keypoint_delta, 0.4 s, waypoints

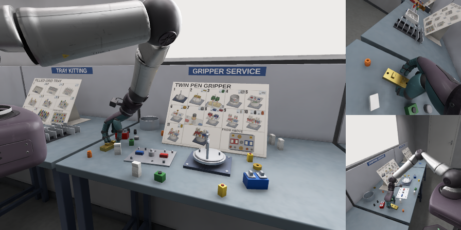R -254 283 724, -6 99 -12, -89 0 46, 40, tips 15 19 124, 24 75 125, 6 74 125, -10 40 66, -21 39 59. Base. Camera 311, 0 23 97, 100 -1 0

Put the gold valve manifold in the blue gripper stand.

R500510500490499505511499494t500506500i500494500m500493500r500500500l500500500 B500500500
